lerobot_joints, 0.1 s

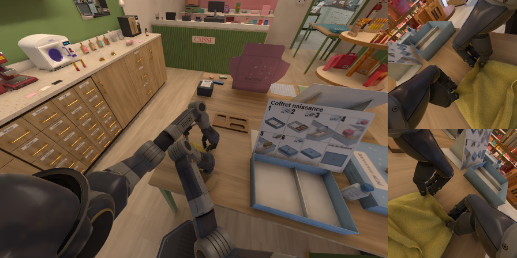R joints -76 38 38 75 -59 -107 99, 414 49 20, 8 9 -99, 36 -93 -6, 2, tips 16 34 124, 22 51 126, 4 52 126, -13 47 122, -28 49 110. L joints 5 54 -37 47 64 -99 -85, 515 46 21, -8 9 -99, 38 92 5, 3, tips 15 -32 125, 21 -50 126, 3 -49 127, -13 -47 122, -28 -49 110. Torso joints 580. Base. Head 14 48. Camera 109 21 620, 65 17 -74, 25 -97 0
{"right_j1.pos": -75.5, "right_j2.pos": 38.1, "right_j3.pos": 37.6, "right_j4.pos": 74.5, "right_j5.pos": -58.7, "right_j6.pos": -106.8, "right_j7.pos": 99.0, "right_grip.pos": 2, "right_thumb_x.pos": 15.6, "right_thumb_y.pos": 34.4, "right_thumb_z.pos": 124.5, "right_index_x.pos": 22.0, "right_index_y.pos": 51.0, "right_index_z.pos": 125.9, "right_middle_x.pos": 3.9, "right_middle_y.pos": 51.5, "right_middle_z.pos": 125.7, "right_ring_x.pos": -12.7, "right_ring_y.pos": 47.4, "right_ring_z.pos": 122.1, "right_little_x.pos": -28.1, "right_little_y.pos": 49.0, "right_little_z.pos": 109.5, "left_j1.pos": 5.4, "left_j2.pos": 54.2, "left_j3.pos": -37.5, "left_j4.pos": 47.4, "left_j5.pos": 63.8, "left_j6.pos": -98.8, "left_j7.pos": -84.6, "left_grip.pos": 3, "left_thumb_x.pos": 15.2, "left_thumb_y.pos": -31.7, "left_thumb_z.pos": 124.7, "left_index_x.pos": 21.3, "left_index_y.pos": -50.0, "left_index_z.pos": 125.5, "left_middle_x.pos": 2.7, "left_middle_y.pos": -49.5, "left_middle_z.pos": 126.5, "left_ring_x.pos": -12.9, "left_ring_y.pos": -46.9, "left_ring_z.pos": 122.0, "left_little_x.pos": -27.9, "left_little_y.pos": -48.8, "left_little_z.pos": 109.5, "t1.pos": 579.8, "forward.pos": 0.0, "left.pos": 0.0, "turn_left.pos": 0.0, "pan.pos": 14.4, "tilt.pos": 47.6}

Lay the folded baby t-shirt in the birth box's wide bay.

{"right_j1.pos": -75.4, "right_j2.pos": 38.3, "right_j3.pos": 37.5, "right_j4.pos": 74.4, "right_j5.pos": -58.8, "right_j6.pos": -107.0, "right_j7.pos": 98.8, "right_grip.pos": 0, "right_thumb_x.pos": 19.9, "right_thumb_y.pos": 71.9, "right_thumb_z.pos": 105.5, "right_index_x.pos": 18.3, "right_index_y.pos": 28.7, "right_index_z.pos": 114.7, "right_middle_x.pos": 4.9, "right_middle_y.pos": 41.3, "right_middle_z.pos": 119.7, "right_ring_x.pos": -12.5, "right_ring_y.pos": 47.4, "right_ring_z.pos": 121.8, "right_little_x.pos": -27.9, "right_little_y.pos": 49.5, "right_little_z.pos": 109.5, "left_j1.pos": 5.4, "left_j2.pos": 54.3, "left_j3.pos": -37.4, "left_j4.pos": 47.3, "left_j5.pos": 63.9, "left_j6.pos": -99.0, "left_j7.pos": -84.6, "left_grip.pos": 0, "left_thumb_x.pos": 19.8, "left_thumb_y.pos": -71.2, "left_thumb_z.pos": 106.2, "left_index_x.pos": 18.4, "left_index_y.pos": -28.4, "left_index_z.pos": 115.3, "left_middle_x.pos": 4.9, "left_middle_y.pos": -37.1, "left_middle_z.pos": 119.9, "left_ring_x.pos": -12.9, "left_ring_y.pos": -47.2, "left_ring_z.pos": 122.0, "left_little_x.pos": -27.8, "left_little_y.pos": -48.8, "left_little_z.pos": 109.5, "t1.pos": 579.5, "forward.pos": -0.2, "left.pos": -0.2, "turn_left.pos": 0.0, "pan.pos": 14.4, "tilt.pos": 47.6}
